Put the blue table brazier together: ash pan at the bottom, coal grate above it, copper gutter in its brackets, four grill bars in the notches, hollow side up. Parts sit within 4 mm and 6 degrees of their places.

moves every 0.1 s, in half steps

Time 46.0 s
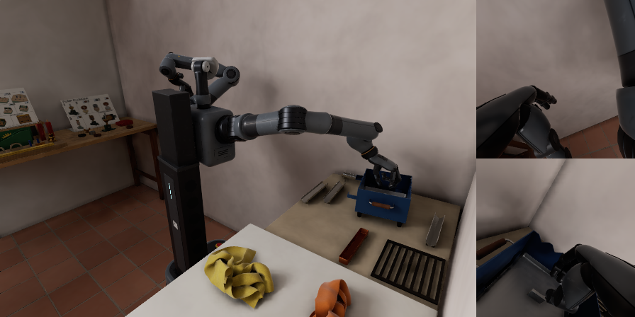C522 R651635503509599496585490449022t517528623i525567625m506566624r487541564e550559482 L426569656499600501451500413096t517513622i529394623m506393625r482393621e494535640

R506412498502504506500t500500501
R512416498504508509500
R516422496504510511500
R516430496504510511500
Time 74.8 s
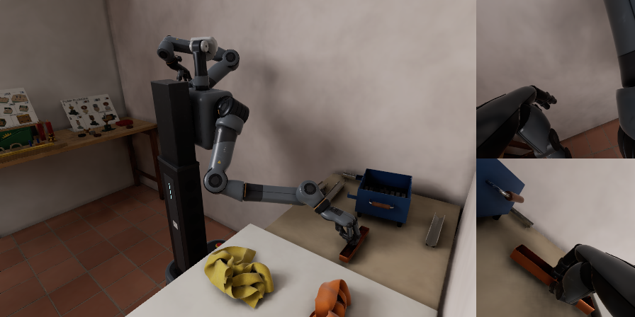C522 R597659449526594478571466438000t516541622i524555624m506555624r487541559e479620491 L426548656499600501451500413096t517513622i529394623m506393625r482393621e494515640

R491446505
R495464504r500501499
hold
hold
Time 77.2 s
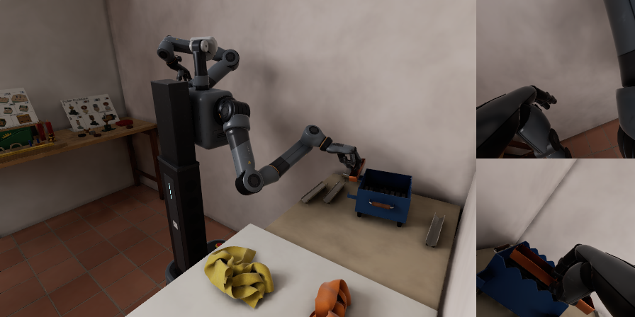C522 R621623515539589478576455454000t516541622i524555624m506554624r487542557e511623492 L426548656499600501451500413096t517513622i529394623m506393625r482393621e494515640

R512574532501496497500
R506556521e491504505
R501530508
hold
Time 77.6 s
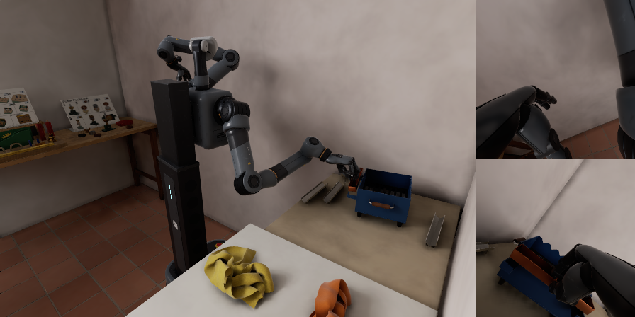C522 R623635520541589478577454455000t516541622i524555624m506554624r487542557e510624494 L426548656499600501451500413096t517513622i529394623m506393625r482393621e494515640

hold
hold
R504504500499502503500
R510508498495504504500
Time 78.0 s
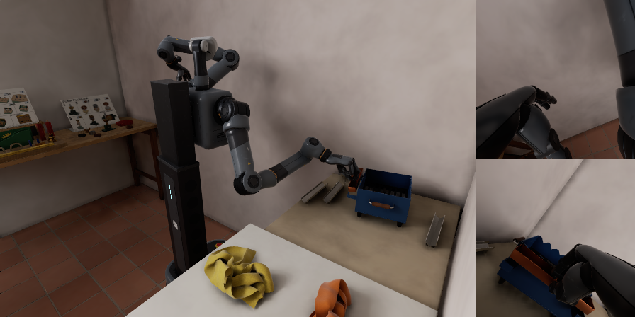C522 R623635519541589479577454455000t516541622i524555624m506554624r487542557e510624495 L426548656499600501451500413096t517513622i529394623m506393625r482393621e494515640

R509508496
R504510499
R499512498
R497512499
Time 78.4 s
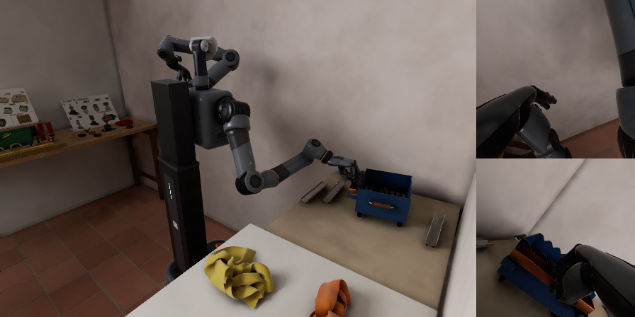C522 R625638519539589476577455455000t516541622i524555624m506555624r487542557e511625496 L426548656499600501451500413096t517513622i529394623m506393625r482393621e494515640

R500512500
R501512502
R500510500t506527487m500484491r500501500
R499506498
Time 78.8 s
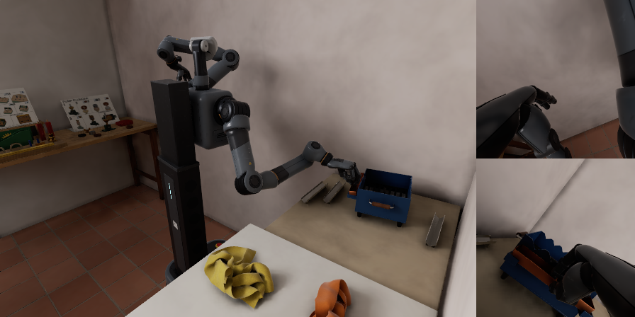C522 R625641519539589476577454455000t516541622i524555624m506554624r486542557e510625496 L426548656499600501451500413096t517513622i529394623m506393625r482393621e494515640

hold
hold
hold
R498502501501500502500t503514495i499491497m500492496
Rt500500499i500499500m500499500
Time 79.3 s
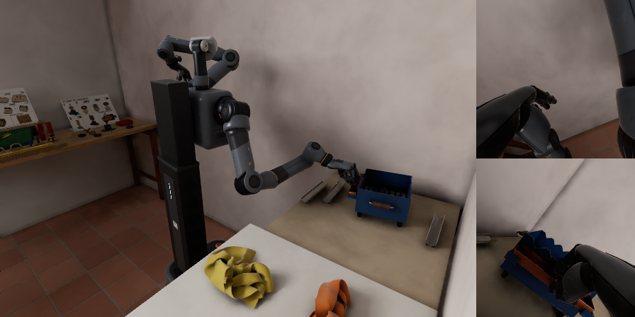C522 R624641519538589476577455455000t516541622i524555625m506555624r486543557e510625496 L426548656499600501451500413096t517513622i529394623m506393625r482393621e494515640

R499500503t500499500i500501500m500501500
R499498503t500499500i500501500m500501500
R498494501t500499500i500502499m500502499
R496488501
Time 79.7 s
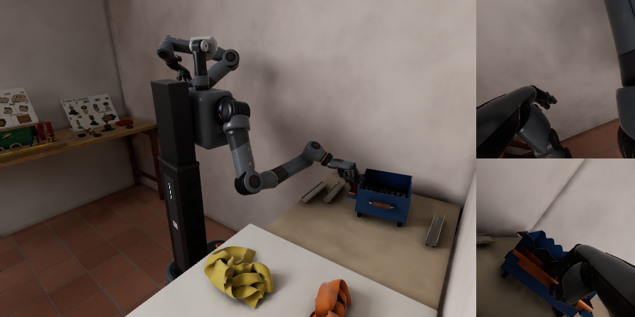C522 R624641519538589476577455455003t516538622i524558625m506557625r486543557e510625496 L426548656499600501451500413096t517513622i529394623m506393625r482393621e494515640

R493478503
R491466505
R488454507
R483452511501500502500t500499500r500498504e510498498
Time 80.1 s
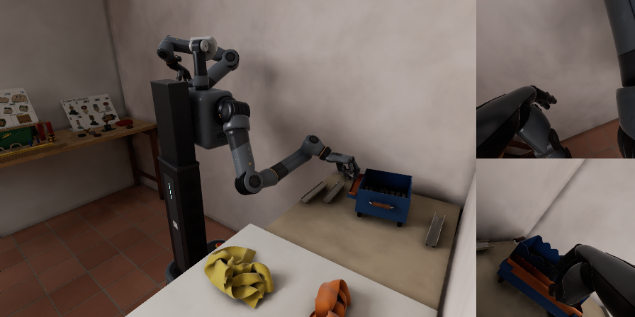C522 R622633520538590477577455455003t516538622i525558624m506558624r486543557e511625496 L426548656499600501451500413096t517513622i529394623m506393625r482393621e494515640

R468480523506504510500t501498501i500501500m500501500r500498506e505504509
R454512537512506521500t501497501r500498507e499514524
R448534550516506526500r500499505e495520538
R453542556517508528500r500500504e498520546
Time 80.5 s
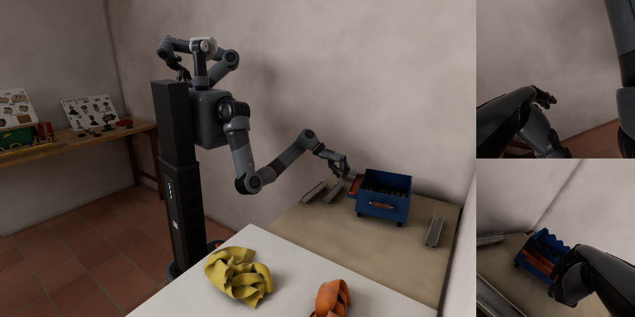C522 R612636529524596484581472448007t517536623i525559624m506559624r487540565e511627500 L426548656499600501451500413096t517513622i529394623m506393625r482393621e494515640

R478554554517510528500r500500502e513518551
R509560541519510527500
R533552526518508525500
R541536512517506521500
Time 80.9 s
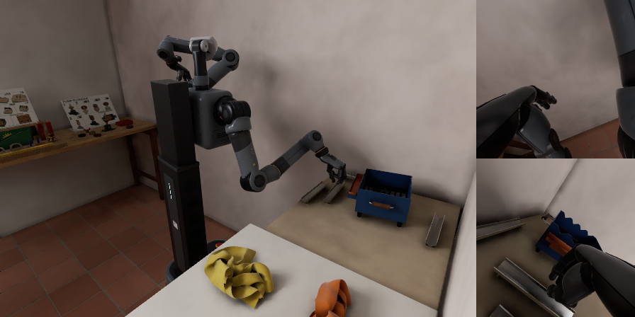C522 R614648537504600496580494440007t517535623i525559624m506559624r487540566e516630511 L426548656499600501451500413096t517513622i529394623m506393625r482393621e494515640

R527520505511504513500
R509506501504500505500
hold
hold
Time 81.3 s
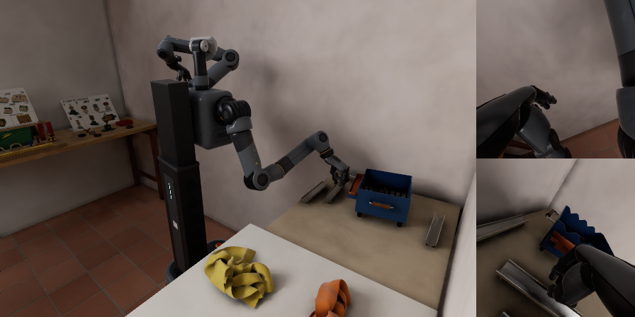C522 R616649538500600500580500440007t517535623i525559624m506559624r487540566e520630514 L426548656500600501451500413096t517513622i529394623m506393625r482393621e494515640

R500508494499502498500t500497500i500502500m500502500
R500520489
R499526492
R500528496
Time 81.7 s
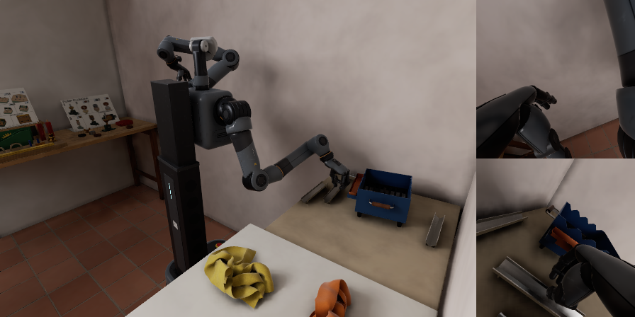C522 R616653536500600500579499439012t517533623i525561624m506561624r487540566e518630513 L426548656499600501451500413096t517513622i529394623m506393625r482393621e494515640

R500528500
R501526502
R500520500
R500512500
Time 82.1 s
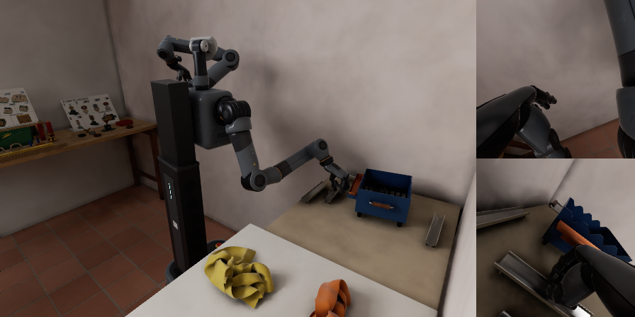C522 R616658536501600499579499439012t517533623i525561624m506561624r487540566e517631513 L426548656499600501451500413096t517513622i529394623m506393625r482393621e494515640

hold
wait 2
R498502501501500502500t500504500i500497500m500496500
R499504503
Ri500497500m500496500
